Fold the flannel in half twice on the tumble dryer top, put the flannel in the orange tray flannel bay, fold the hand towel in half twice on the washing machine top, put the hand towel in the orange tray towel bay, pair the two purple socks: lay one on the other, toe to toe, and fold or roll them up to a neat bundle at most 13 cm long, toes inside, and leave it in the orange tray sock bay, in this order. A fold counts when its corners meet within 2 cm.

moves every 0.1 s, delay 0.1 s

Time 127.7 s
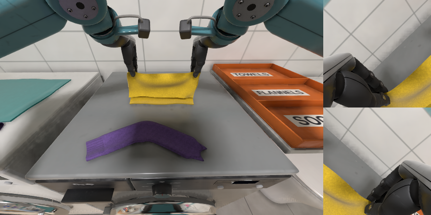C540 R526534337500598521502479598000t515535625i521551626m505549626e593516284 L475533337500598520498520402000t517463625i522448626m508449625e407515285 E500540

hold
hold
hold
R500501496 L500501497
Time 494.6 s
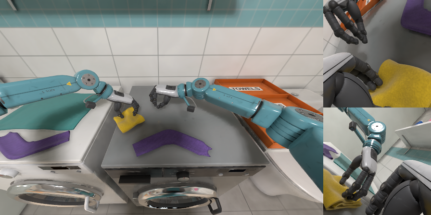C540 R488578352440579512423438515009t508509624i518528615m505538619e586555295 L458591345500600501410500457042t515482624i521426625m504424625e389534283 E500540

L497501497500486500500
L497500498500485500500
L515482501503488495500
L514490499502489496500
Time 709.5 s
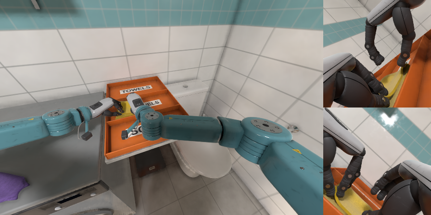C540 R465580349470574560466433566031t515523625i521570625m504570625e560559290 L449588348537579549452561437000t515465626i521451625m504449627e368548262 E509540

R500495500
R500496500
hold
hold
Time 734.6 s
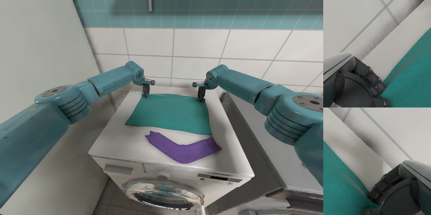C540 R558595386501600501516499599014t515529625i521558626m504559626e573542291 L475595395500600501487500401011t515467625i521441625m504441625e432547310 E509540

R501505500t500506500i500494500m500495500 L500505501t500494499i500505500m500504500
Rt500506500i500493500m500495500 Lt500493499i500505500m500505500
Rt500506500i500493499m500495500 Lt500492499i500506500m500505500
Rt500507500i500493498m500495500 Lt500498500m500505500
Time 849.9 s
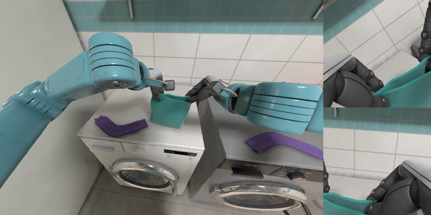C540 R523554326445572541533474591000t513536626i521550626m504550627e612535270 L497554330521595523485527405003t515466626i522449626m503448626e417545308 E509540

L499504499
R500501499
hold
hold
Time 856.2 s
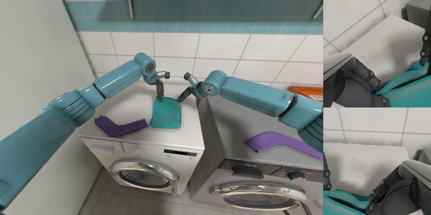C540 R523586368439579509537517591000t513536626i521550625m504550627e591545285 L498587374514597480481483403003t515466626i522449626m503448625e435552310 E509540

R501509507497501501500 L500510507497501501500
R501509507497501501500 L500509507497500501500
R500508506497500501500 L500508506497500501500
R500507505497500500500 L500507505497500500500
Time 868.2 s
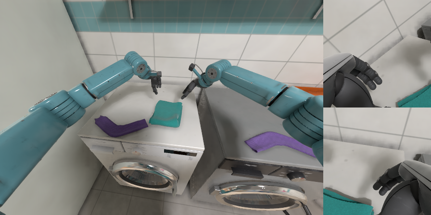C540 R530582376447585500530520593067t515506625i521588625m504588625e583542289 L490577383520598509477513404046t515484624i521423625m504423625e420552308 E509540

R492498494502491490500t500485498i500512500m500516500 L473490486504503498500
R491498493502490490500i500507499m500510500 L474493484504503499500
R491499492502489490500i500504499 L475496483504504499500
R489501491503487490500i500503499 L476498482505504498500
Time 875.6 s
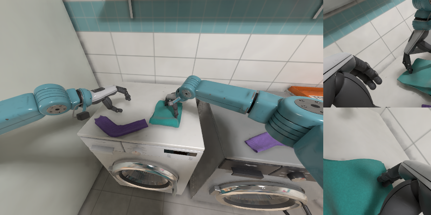C540 R512599363500600501459499591096t516493623i521606624m504606625e575544291 L457574345539587530455547424046t515484624i521423625m504422625e370551267 E509540

Rm500501500
hold
R501501500500499499500
R503502499500498499500t499500500
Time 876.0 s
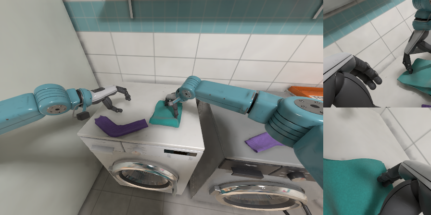C540 R512600363500600501459499591096t516493623i521606624m504606625e575545291 L457574345539587530455547424046t515484624i521423625m504422625e370551267 E509540

R506502499500497500500t499500500
R508502499499496500500
R510502498499494500500m500499500
R512502498500492500500
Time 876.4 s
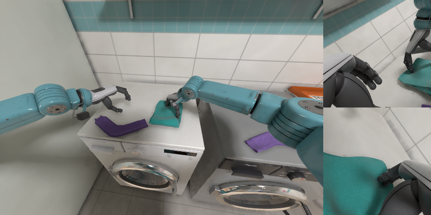C540 R515600363500600500453500588096t516493623i521606624m504608625e578545290 L457574345539587530455547424046t515484624i521423625m504422625e370551267 E509540

R511502498500489500500t499496500
R510501497499487500500m499498501
R509501496499484499500t500496500i500499500
R508502496499482499500
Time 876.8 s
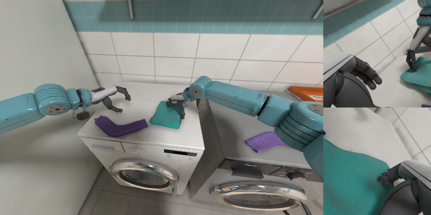C540 R520600361500600501437500578096t515489623i521607624m504608625e582547289 L457574345539587530455547424046t515484624i521423625m504422625e370551266 E509540

R506502495499481500500m500497501
R503502494499481500500i500499501
R501502493499481500500
R499503492499481499500m501498500
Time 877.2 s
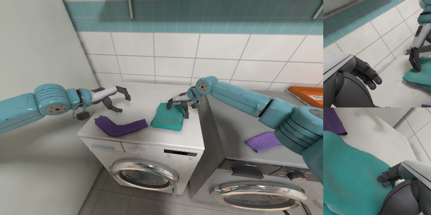C540 R521600359500600501419499558096t515488623i521606624m503606626e583550288 L457574345539587530455547424046t515484624i521423625m504422625e370551267 E509540

R498502491499481499500m502498500
R496502489499481499500
R496502488499482499500
R496503488499483499500
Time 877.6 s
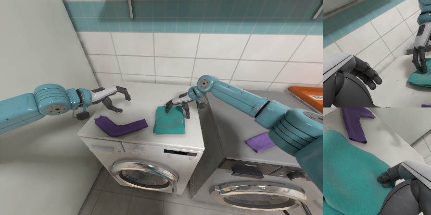C540 R520600356500600501406500535096t515488623i521606624m504605625e581552289 L457574345539587530455547424046t515484624i521423625m504422625e370551267 E509540

R496502488499483499500
R496502488499483499500i500498500m501500500
R496502488499484499500
R495503488499485499500m502501500
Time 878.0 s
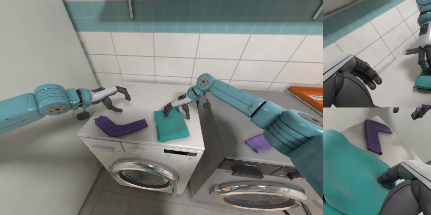C540 R519600351500600501401500512096t515488623i521605624m504605625e578553289 L457574345539587530455547424046t515484624i521423625m504422625e370551267 E509540

R495503488499486499500
R495502488499487499500
R495502488499488499500i500497501m501502500
R495502488499488499500i500495501
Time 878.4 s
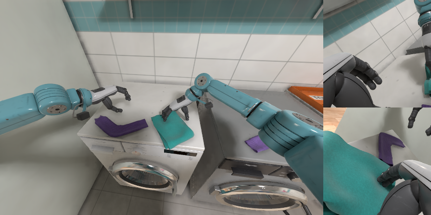C540 R517600346499600501400499494096t515488623i521605624m505605625e576554290 L457574345539587530455547424046t515484624i521423625m504422625e370551267 E509540

R495502489499487499500i500494502m501502501
R495502489500486499500i500493502
R495502488500486498500i500493502
R495502488499487498500i500493502m500502500
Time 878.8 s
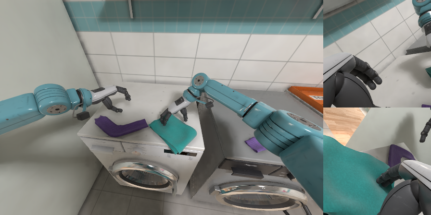C540 R515600342499600501403499475096t516488623i521600625m505606626e573554290 L457574345539587530455547424046t515484624i521423625m504422625e370551267 E509540

R495502488499489499500i500493501
R496503488500491499500i500494501
R497502489500493498500
R497502491500493498500i501495501m500503499
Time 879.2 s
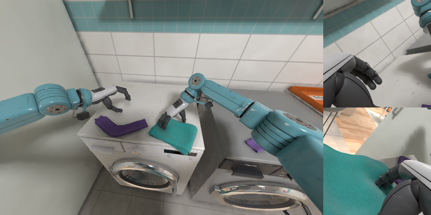C540 R513600337499600500407499463096t516488623i520596626m505605626e573555291 L457574345539587530455547424046t515484624i521423625m504422625e370551267 E509540

R497503493500494499500
R498503494500495499500m499503499
Ri501496501m499504499
hold
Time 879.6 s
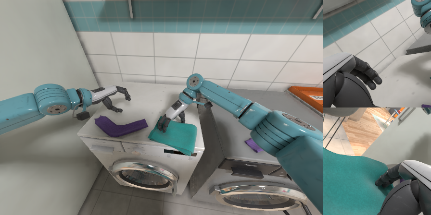C540 R512600335499600501410499457096t515488623i520595627m504605625e572555291 L457574345539587530455547424046t515484624i521423625m504422625e370551267 E509540

R500502499
Rm499504499
Ri501497500m499505499
Ri501498500
R500502500500499499500
Ri501497501
hold
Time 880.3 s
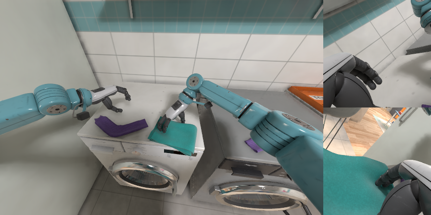C540 R512600335499600500410499456096t515488623i520595627m504606625e572555291 L457574345539587530455547424046t515484624i521423625m504422625e370551267 E509540

Rm499505500
Ri502497501
Ri502498500
hold
Ri501498500
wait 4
Rm500503499
Ri500497501
hold
hold
hold
Ri500498500
Ri500499500
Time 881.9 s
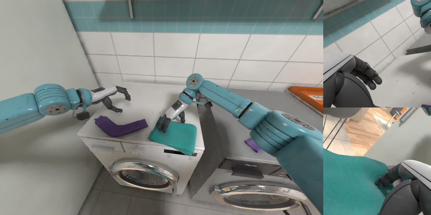C540 R512600335499600500410499456096t515488623i521596626m504607625e572555291 L457574345539587530455547424046t515484624i521423625m504422625e370551267 E509540

hold
Ri500499500m499502500
hold
Ri500499500
R499502499
R499502498500499499500
R499502497500497499500
R498502496500496499500
R498502495500495499500i501498501
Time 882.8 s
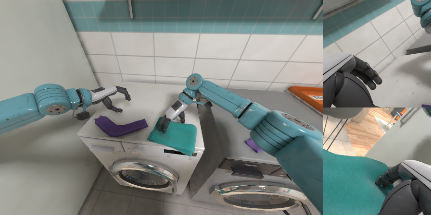C540 R512600334499600500412499453096t515488623i520596626m503607625e571555291 L457574345539587530455547424046t515484624i521423625m504422625e370551267 E509540

R498502493500494498500m501502500
R498502493500494498500
R497502493500494499500m501501500
R497502493500494499500i501499500
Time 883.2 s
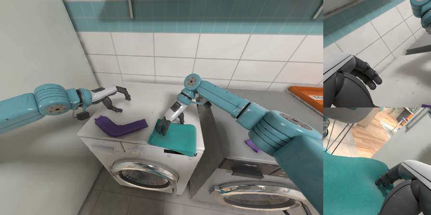C540 R511600332500600500415500447096t515488623i521596627m504607625e571555291 L457574345539587530455547424046t515484624i521423625m504422625e370551267 E509540

R498502493500494499500
R498502493500494499500i501500499
R498502494500495499500i501500500
R498501495500496499500m500501500
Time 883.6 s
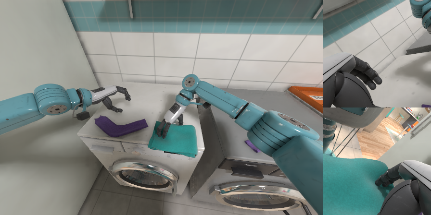C540 R510600329499600500420499440096t515488623i521596626m504607625e570555291 L457574345539587530455547424046t515484624i521423625m504422625e370551267 E509540

R499502496500497499500
Ri500499500
R500502499501499499500m500500499
hold
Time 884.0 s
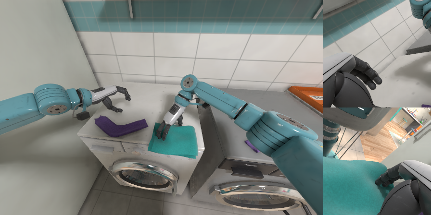C540 R510600328499600499422499437096t515488623i521596626m504607625e570556291 L457574345539587530455547424046t515484624i521423625m504422625e370551267 E509540

Ri500499500
hold
Ri500498501m501500501
Ri500497501
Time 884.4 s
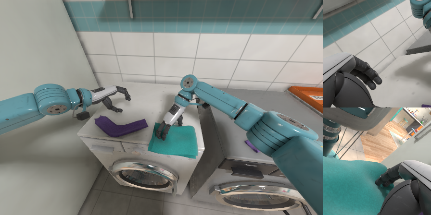C540 R510600327499600500422500437096t515488623i521596626m504607624e570556291 L457574345539587530455547424046t515484624i521423625m504422625e370551267 E509540

hold
Ri500498500
hold
hold
hold
hold
hold
Ri499497501
hold
hold
hold
Ri500498500
Ri500499500
hold
hold
Ri500499500
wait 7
R500497501i500498501m500499501
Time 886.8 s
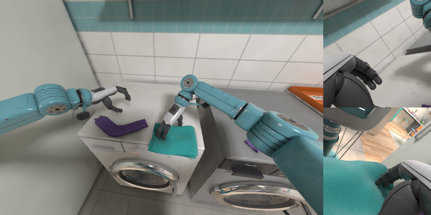C540 R510600327499600500422499437096t515488623i521596626m504607625e570556291 L457574345539587530455547424046t515484624i521423625m504422625e370551267 E509540

R500492502
R502487503 L501500499
R504483505500501499500 L502500499
R504483505499505500500i501508498m500500499 L502500500500499500500
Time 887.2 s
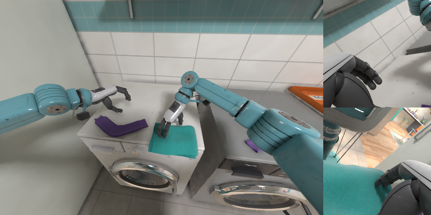C540 R511595329500600500422500437096t515488623i521594627m504606626e569553291 L457574344539587530455547424046t515484624i521423625m504422625e370551267 E509540

R503487504499511500500i501511497 L502500500499498500500
R504491502498515501500 L503500499499497500500
R505493501498518501500m500501500 L504500499499497501500
R504494500498518501500 L505501499498497501500
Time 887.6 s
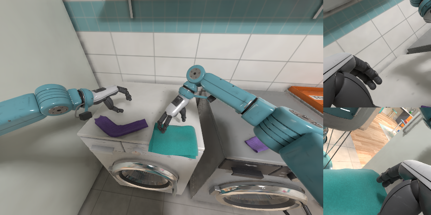C540 R512591330499600498411498454096t515488623i521605624m504606625e575553290 L458574344538587531457546422046t515484624i521423625m504422625e371552268 E509540

R504494500498518501500i500501500 L507501499498497500500
R505494501497518501500e521499494 L508502499499497500500
R506494501497518501500 L508502499499497500500
R506494500498518501500 L509501499498497500500
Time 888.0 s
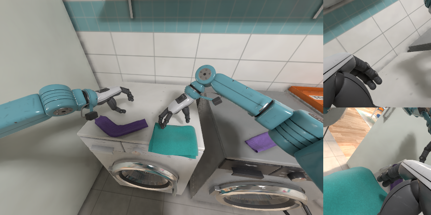C540 R514588330497600495402496480096t515488623i522606624m504607625e584552288 L461574343536588530461544419046t515484624i521423625m504422625e373554271 E509540

R506495500498518501500 L509501499499497500500
R507495500498518501500 L510502499499497500500
R507494500498518501500 L510502499498497500500
R507494501498518502500 L511501498498497501500
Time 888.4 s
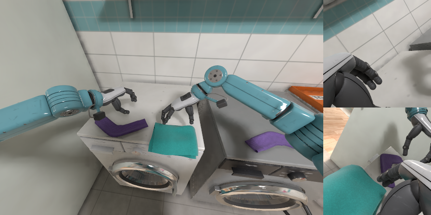C540 R517585329494600493400495507096t515488623i522606624m504607625e592552284 L465575343535589530465542416046t515484624i521423625m504422625e376557275 E509540

R507495501498518502500 L511501498499497501500
R507497500499518502500e519496489 L510502498499497500500
R507497500500518503500 L509502498499497500500
R506497500500518505500 L509501498499497500500
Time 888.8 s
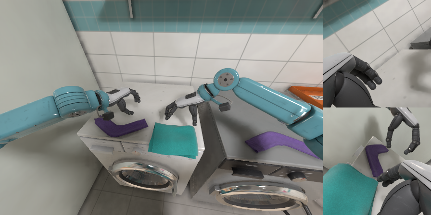C540 R520584330489599494406492533096t515488623i522606624m504607625e600551280 L470575342533590530468540414046t515484624i521423625m504422625e380560279 E509540

R506498500501517505500 L509501499499497499500
R506498499501517505500 L510502498499497499500
R505497499502518505500 L511502497499498500500e509503510
R505498499502518506500 L511502497499498500500
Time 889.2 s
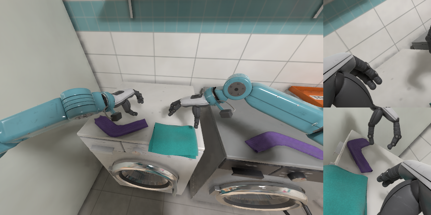C540 R522582330481598499419484556096t515488623i522606624m504607625e607552274 L474576341533590530472539412046t515484624i521423625m504422625e384562283 E509540

R506498499501517506500 L511502498499497500500
R506499499501517505500 L512503498499497500500
R506499499501517505500 L513502497499498500500
R506499499501517506500 L513502497499498499500
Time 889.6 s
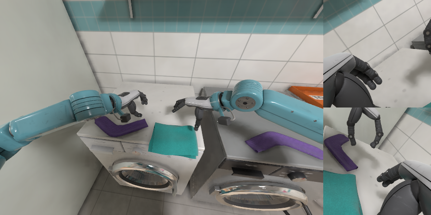C540 R524582329474596507437477574096t515488623i522606624m504607625e612553269 L479577340532590529475538411046t515484624i521423625m504422625e389564287 E509540

R506498499501518506500 L514502497499497499500
R506498499501518505500e506504492 L514502497499497500500
R506498500502518505500 L514502497499497500500
R506499499502517505500 L514502497499497499500
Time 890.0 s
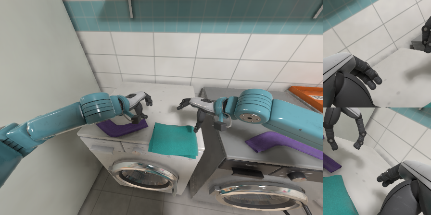C540 R527581330469594517460471587096t515488623i522606624m504607625e614555266 L485578339531590529480537409046t515484624i521423625m504422625e395567292 E509540

R506500499501517505500 L515503497499498500500
R506500499501518505500 L515503496499498500500
R506499500501518506500 L515502496499497500500
R505499500502516505500 L514502496499497499500
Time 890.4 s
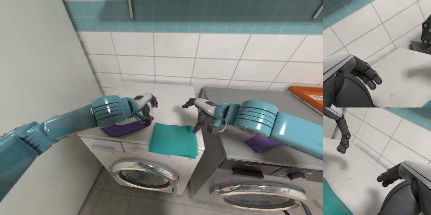C540 R529580330467591527487467594096t515488623i522606624m504607625e614560264 L491579337530591529483535408046t515484624i521423625m504422625e403570296 E509540

R505499499502513504500 L513502497
R503499499501510503500 L510502498499499500500
R502500500500507502500e498500503 L507501499499499500500
R501500500500504501500
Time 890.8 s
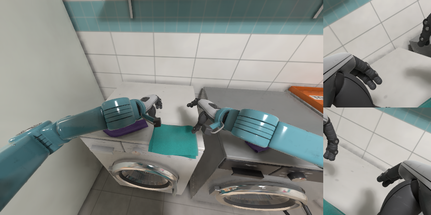C540 R531580330468588534503466594096t515488623i522606624m504607625e613562265 L495580336530591529485534407046t515484624i521423625m504422625e408571298 E509540

R501500500 L501500500
hold
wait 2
B497500500
B486502500
